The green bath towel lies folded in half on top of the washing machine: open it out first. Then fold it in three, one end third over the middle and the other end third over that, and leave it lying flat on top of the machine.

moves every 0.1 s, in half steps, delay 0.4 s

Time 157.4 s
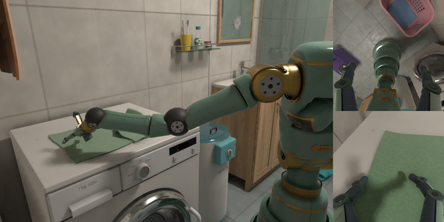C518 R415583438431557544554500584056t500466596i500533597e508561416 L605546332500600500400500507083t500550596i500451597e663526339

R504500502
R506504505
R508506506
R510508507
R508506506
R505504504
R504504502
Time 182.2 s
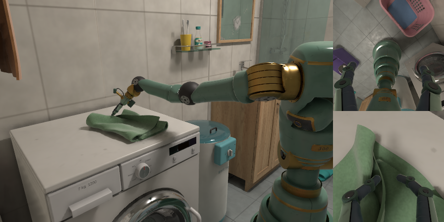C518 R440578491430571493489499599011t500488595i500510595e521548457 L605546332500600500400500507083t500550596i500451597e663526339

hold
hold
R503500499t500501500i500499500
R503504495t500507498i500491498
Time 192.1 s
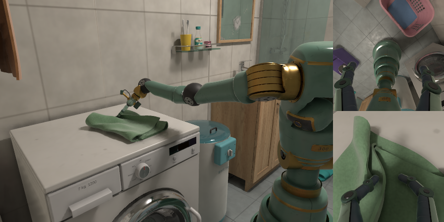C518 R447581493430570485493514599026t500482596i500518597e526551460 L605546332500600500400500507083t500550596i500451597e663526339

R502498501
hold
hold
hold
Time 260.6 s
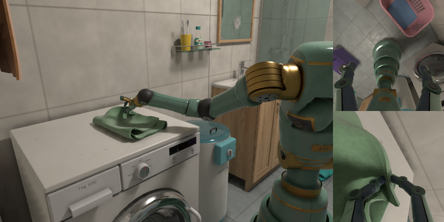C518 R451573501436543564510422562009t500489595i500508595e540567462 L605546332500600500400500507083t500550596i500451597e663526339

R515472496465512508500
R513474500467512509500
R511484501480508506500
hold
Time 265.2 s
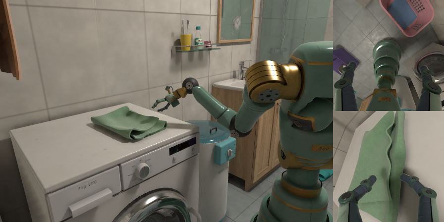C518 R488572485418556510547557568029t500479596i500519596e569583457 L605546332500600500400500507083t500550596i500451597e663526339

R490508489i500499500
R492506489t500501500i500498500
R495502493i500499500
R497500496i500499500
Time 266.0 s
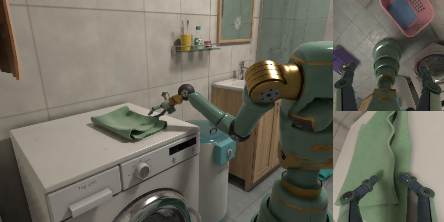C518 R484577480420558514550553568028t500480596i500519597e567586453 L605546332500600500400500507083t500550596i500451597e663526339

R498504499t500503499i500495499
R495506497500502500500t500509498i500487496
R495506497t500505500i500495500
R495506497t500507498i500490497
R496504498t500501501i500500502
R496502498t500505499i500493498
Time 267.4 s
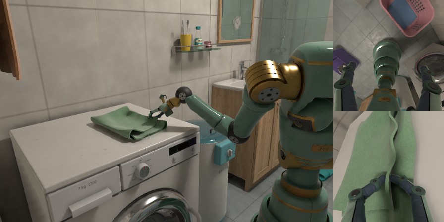C518 R482580479420558515551553568003t500492596i500506596e566587452 L605546332500600500400500507083t500550596i500451597e663526339

Rt500524482i500469471
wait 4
R502496501
R503492499
R503490499499500502500
R502488496499502502500
R503484495499502502500
R503482493497502501500
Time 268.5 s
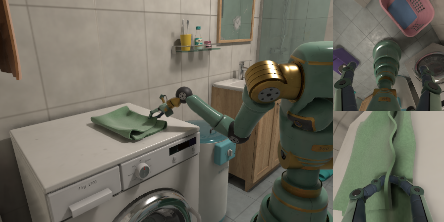C518 R482579479420558515551553568001t500493595i500505595e566587452 L605546332500600500400500507083t500550596i500451597e663526339

R506484492496502503500
R508486488
R509488486497504501500
R509490486496504503500
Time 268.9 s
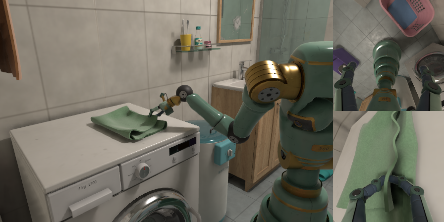C518 R482577478419557515551554567001t500493595i500505595e566587452 L605546332500600500400500507083t500550596i500451597e663526339

R509492486496504503500
R511494487496504503500
R511498490496504503500
R513500491496506503500
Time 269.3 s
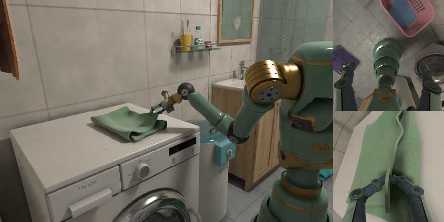C518 R484574475419556516552556565001t500493595i500505595e566588451 L605546332500600500400500507083t500550596i500451597e663526339

R513502491
R512502493499504502500
R509502495499504502500
R505502498
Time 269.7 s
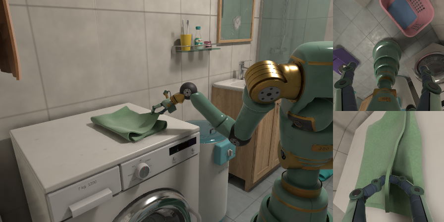C518 R486573472418555517552559562001t500493595i500505595e567589449 L605546332500600500400500507083t500550596i500451597e663526339

hold
hold
hold
hold
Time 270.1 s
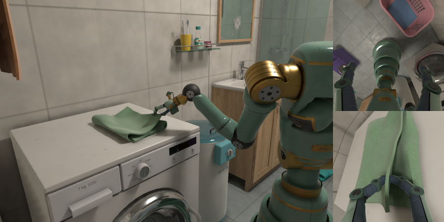C518 R488574470418554519554560560001t500493595i500505595e569591447 L605546332500600500400500507083t500550596i500451597e663526339

R504500502
R504502502498502499500
R503504504
R503506504
R505508504
R506510505499500502500
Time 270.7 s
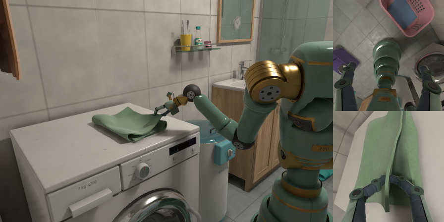C518 R488574470418555519554560559001t500493595i500505595e569591446 L605546332500600500400500507083t500550596i500451597e663526339

R508508506
R508508506
R506506505
R506506505
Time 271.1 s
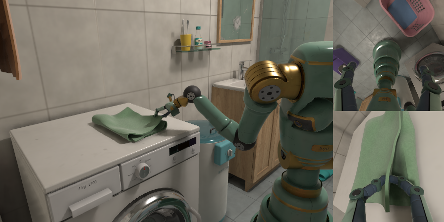C518 R489576471418554519554560559001t500493595i500505595e570591445 L605546332500600500400500507083t500550596i500451597e663526339

R506504505
R505502504
hold
hold
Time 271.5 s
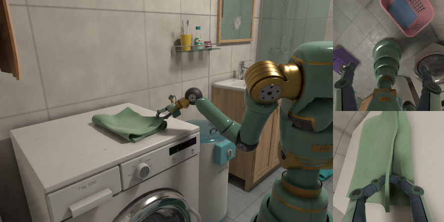C518 R490577471418554519554561559001t500493595i500505595e571592445 L605546332500600500400500507083t500550596i500451597e663526339

R499496497
R496492494t500518489i500476482
R497492496t500503498i500494497
R500492500t500493501i500508502
R505492503t500487501i500515502
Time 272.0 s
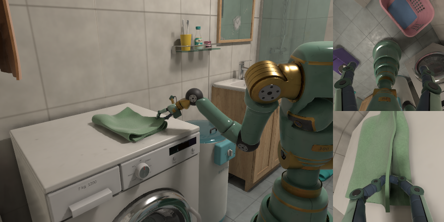C518 R490578472418554519554561559001t500493595i500505595e572592444 L605546332500600500400500507083t500550596i500451597e663526339

R508494506501498498500t500490501i500513501
R511496510t500489501i500514501
R513494511502500496500t500496500i500506500
R514492511t500494500i500506500
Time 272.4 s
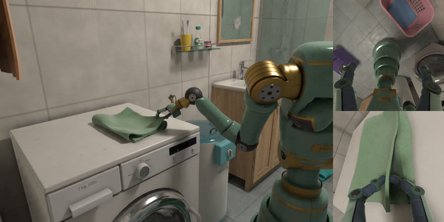C518 R490576471418554519554561559006t500490595i500507596e571592445 L605546332500600500400500507083t500550596i500451597e663526339

R515488514504500497500t500495500i500505500
R515480514506498496500t500493500i500507500
R513472515507496495500
R509462513509494491500t500492500i500509500
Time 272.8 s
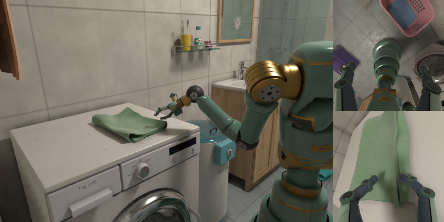C518 R492575472419556519555559560032t500479596i500521597e573590447 L605546332500600500400500507083t500550596i500451597e663526339

R504456511512492488500t500495500i500506500
R497450510516488485500t500490500i500511500
R491446509515484483500t500495500i500505500
R489446510515484483500t500488500i500512500
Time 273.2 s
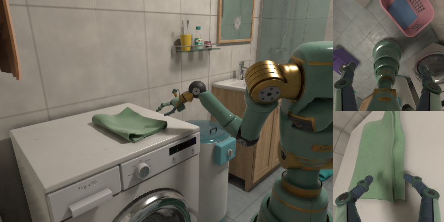C518 R495571475421558520556554563045t500472596i500527597e573587452 L605546332500600500400500507083t500550596i500451597e663526339

R487450509514486485500t500496500i500504500
R486460506512490488500t500489500i500512500
R489472504510492494500
R496486500
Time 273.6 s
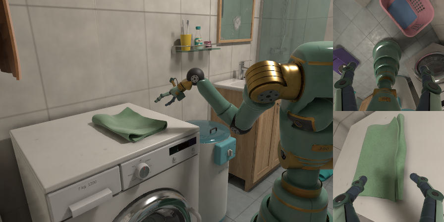C518 R494560477426564520554540574063t500463597i500536597e568576463 L605546332500600500400500507083t500550596i500451597e663526339

hold
hold
hold
hold
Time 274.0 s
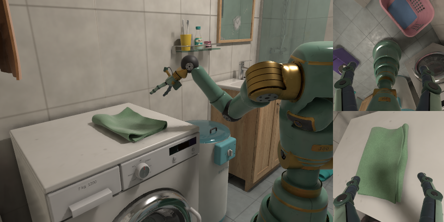C518 R491553478429568520552530580083t500452597i500548597e564570468 L605546332500600500400500507083t500550596i500451597e663526339

R495502511t500501500i500498500
R489504519499502502500t500507502i500489503
R481504526498502504500t500503500i500496500
R473506534497502507500t500506502i500491502
R466510543496504509500t500515503i500476502
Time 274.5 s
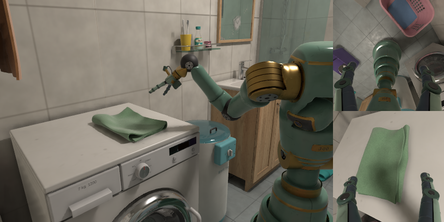C518 R491553478429568520551530581083t500450597i500550597e564570468 L605546332500600500400500507083t500550596i500451597e663526339

R463514549496504509500t500502499i500500498
R462516551495504511500i500504497
R462518551495506511500t500500496i500505496
R463522549495506511500t500505500i500496500
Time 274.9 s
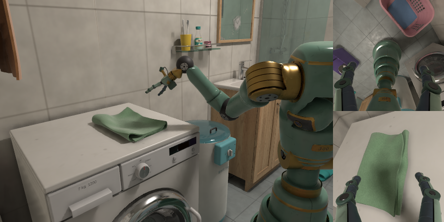C518 R485554485427565520552534579068t500459599i500538600e561570468 L605546332500600500400500507083t500550596i500451597e663526339

R463526549494506513500t500516500i500478499
R464528547493506514500t500505500i500497500
R465528545494508513500t500507499i500500499
R467530546495508511500t500497499i500497498
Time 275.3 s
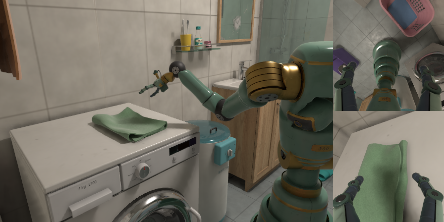C518 R477558494423561520552540576066t500461597i500537597e557570467 L605546332500600500400500507083t500550596i500451597e663526339

R467532546493506510500t500506499i500480495
R469530541494504508500t500501500i500496500
R473524534497504507500t500504500i500500501
R481518526497502505500t500503500
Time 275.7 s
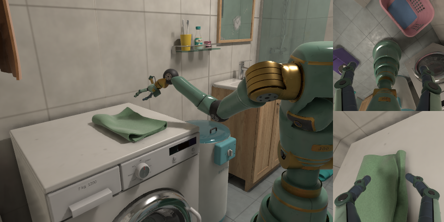C518 R468565505419554522551549571048t500471597i500529597e550570465 L605546332500600500400500507083t500550596i500451597e663526339

R489512519498502504500i500503500
R495504511
Rt500501500
hold
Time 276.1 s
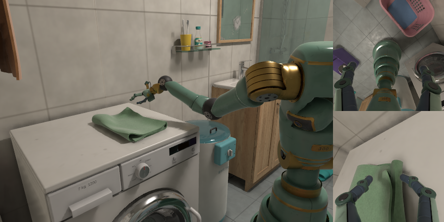C518 R461571512417550522550554568038t500474597i500522597e544567465 L605546332500600500400500507083t500550596i500451597e663526339

hold
R500502500t500501500i500499500
R499504497
R496508494501498498500t500506499i500492499
R495512493502496496500t500501500i500499500
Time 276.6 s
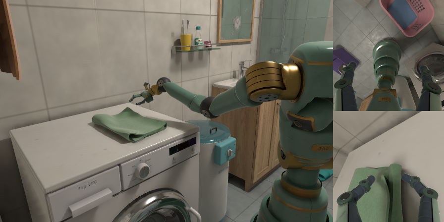C518 R461571513416550522550554567037t500476596i500523597e543566465 L605546332500600500400500507083t500550596i500451597e663526339

R493514492t500506499i500492498
R492514489502498496500t500500501i500499500
R492514489502500496500i500500501
R492512489502500496500t500499500i500502501
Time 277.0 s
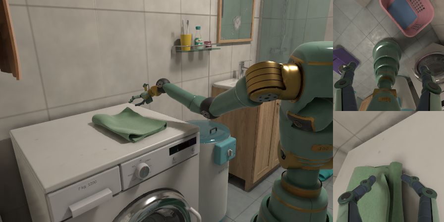C518 R459573512417551522550553568029t500480596i500519596e542566464 L605546332500600500400500507083t500550596i500451597e663526339

R493508492
R496504494
R499502497
hold
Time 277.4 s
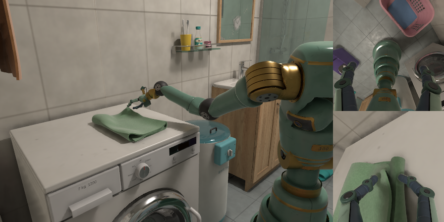C518 R457577510418553522551551569028t500480597i500519597e541567463 L605546332500600500400500507083t500550596i500451597e663526339

hold
hold
R498502499503500499500t500502500i500496499
R493504497504500497500t500508498i500487496
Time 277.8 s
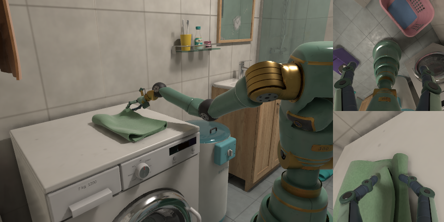C518 R456577508418553522551550570028t500480596i500519597e541568462 L605546332500600500400500507083t500550596i500451597e663526339

R492506494504500497500t500504500i500496500
R494506495504500497500t500505499i500492498
R495504497t500513496i500483493
R495504497t500503501i500498502
R496502498t500501502i500502503
R498500499t500503500i500498501
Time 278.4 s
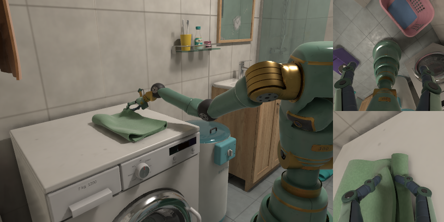C518 R455579507419554523552548571016t500485595i500512595e540568462 L605546332500600500400500507083t500550596i500451597e663526339

R501500503499500502500t500516492i500480488
R502502505496500503500t500525483i500468473
Rt500525482i500470472
Ri500472474
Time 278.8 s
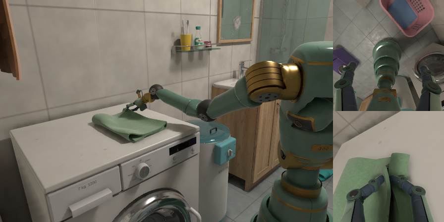C518 R454579507419554524552547571007t500489596i500507596e539568461 L605546332500600500400500507083t500550596i500451597e663526339

hold
hold
hold
hold
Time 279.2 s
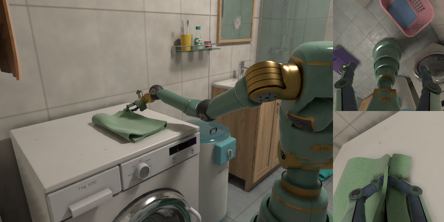C518 R453580507419554523552549570000t500493595i500500593e539567461 L605546332500600500400500507083t500550596i500451597e663526339

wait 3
R503496504
R504494502500502500500
R504490502
R502488501499502502500t500523483
R501484503497502501500
R503484504497502501500
R505482504497504501500
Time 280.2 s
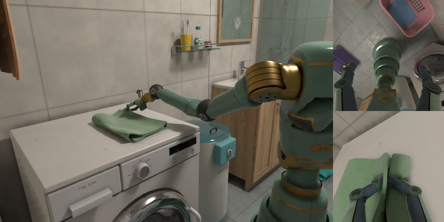C518 R454579507419554523553549570000t500494594i500500593e539567461 L605546332500600500400500507083t500550596i500451597e663526339

R505484504496504503500
R503486504498504504500
R501486503
R503490504497502501500
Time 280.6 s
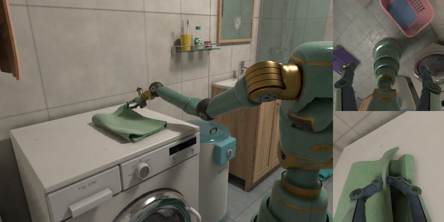C518 R454576507419554524554550568000t500494594i500500593e539567462 L605546332500600500400500507083t500550596i500451597e663526339

R503492504497502501500
hold
hold
hold
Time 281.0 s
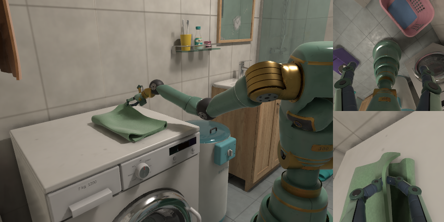C518 R454573508419553525554552566000t500494594i500500593e539566462 L605546332500600500400500507083t500550596i500451597e663526339

R502500501499500502500
R502502501
R504504502496502503500
R505504503
R505506503496502503500
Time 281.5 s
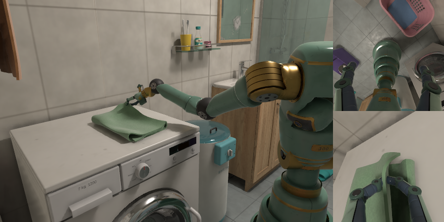C518 R454573508419552525554553565000t500494594i500500593e539566462 L605546332500600500400500507083t500550596i500451597e663526339

R505508504496502505500
R505508504494502504500
R505508503494502504500
R505508503496502505500
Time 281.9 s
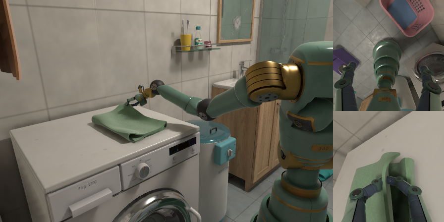C518 R455574508418551525554555564000t500494594i500500593e539567462 L605546332500600500400500507083t500550596i500451597e663526339

R505508503496502505500e509504504
R505506503e512500508
R505506503496500503500e509500504
Re504500502
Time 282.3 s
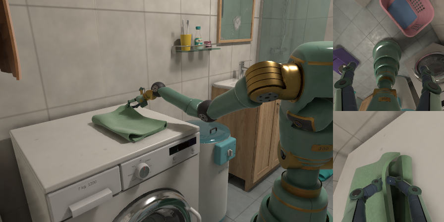C518 R455576508417550525553559561000t500494594i500500593e540569461 L605546332500600500400500507083t500550596i500451597e663526339

R503502504497502501500
R503500504499502502500
hold
R502498501
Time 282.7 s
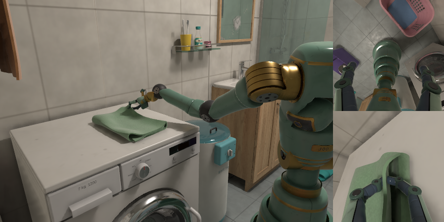C518 R456577508416549524552561559000t500494594i500500593e542569462 L605546332500600500400500507083t500550596i500451597e663526339

hold
hold
hold
R497494496t500521485i500476479
R494490495500498500500t500510494i500489492
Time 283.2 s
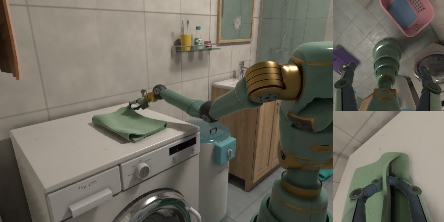C518 R456578508416548524552562559000t500494594i500500593e542569462 L605546332500600500400500507083t500550596i500451597e663526339

R495490496t500495501i500508503
Rt500491502i500514504
R505494504t500487501i500520503
R508494506t500491501i500514502
R513494511501500498500t500492500i500511500
R516494512502500496500t500496500i500505500
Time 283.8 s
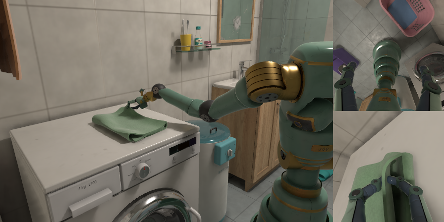C518 R455576507416548524552562559003t500490595i500504594e541569462 L605546332500600500400500507083t500550596i500451597e663526339

R518492513504500497500t500495500i500505500
R518488513504500497500t500494500i500506500
R520480510504498495500t500494500i500506500
R522472506505496494500t500495500i500505500
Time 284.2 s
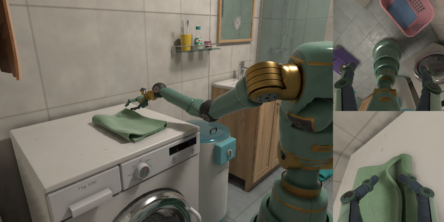C518 R456575508416549524552561559028t500480596i500519597e542568463 L605546332500600500400500507083t500550596i500451597e663526339

R522464500509494491500t500493500i500508500
R525456494511494487500t500495500i500506500
R529448485511492486500t500490500i500511500
R532444475511490486500t500495500i500505500
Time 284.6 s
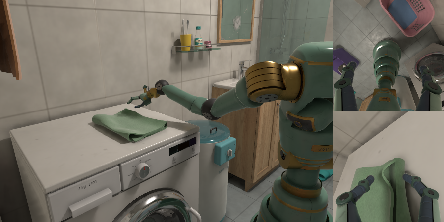C518 R460572511418551525554557562043t500473596i500526597e545567465 L605546332500600500400500507083t500550596i500451597e663526339

R532448471511488486500t500489500i500512500
R528454469511488486500t500496500i500504500
R519462474511492490500t500489500i500512500
R514474480507494495500t500493500
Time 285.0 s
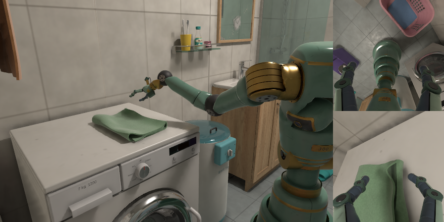C518 R466562508421557525555547569060t500465597i500535597e549563469 L605546332500600500400500507083t500550596i500451597e663526339

R509486491504496497500t500493500
hold
R502500501
hold
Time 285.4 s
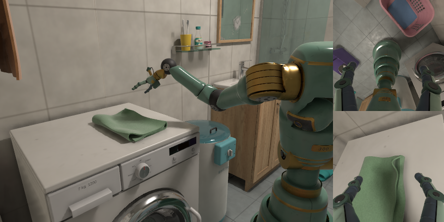C518 R470554502425561524554535577080t500455597i500545597e552560471 L605546332500600500400500507083t500550596i500451597e663526339

R501500503
R497504507503502499500
R492510512506502496500
R488516516509502495500
R482520520511502496500
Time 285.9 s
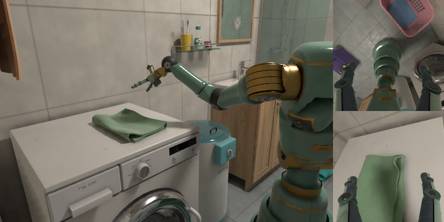C518 R471553501425562524553534578083t500450597i500550597e553560472 L605546332500600500400500507083t500550596i500451597e663526339

R477526525512504494500
R476528526512504493500
R478530527513504491500
R479532525513504491500
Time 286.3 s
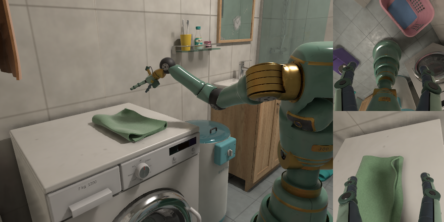C518 R469555503427562527555530578083t500450597i500550597e551560471 L605546332500600500400500507083t500550596i500451597e663526339

R477532525513504491500
R474532521513504491500
R476534522513504491500
R481536522513504491500
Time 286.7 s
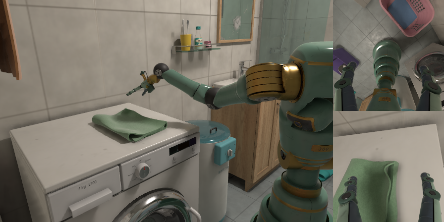C518 R464561508431563535558520579083t500450597i500550597e547558470 L605546332500600500400500507083t500550596i500451597e663526339

R485534522510502494500
R491532518506502496500
R498528514504500497500
R501522512501500498500
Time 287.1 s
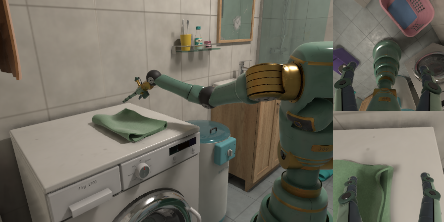C518 R458570513437564544562506579083t500450597i500550597e539556468 L605546332500600500400500507083t500550596i500451597e663526339

hold
R503502504500500500500
hold
hold
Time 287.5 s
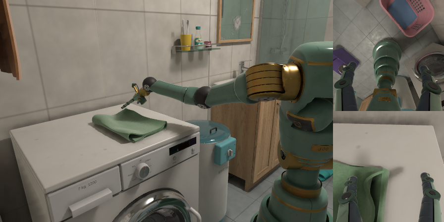C518 R456576517440564548562500578083t500450597i500550597e537556466 L605546332500600500400500507083t500550596i500451597e663526339

R505500507
R508500515
R512500517
R513498515
R513500515
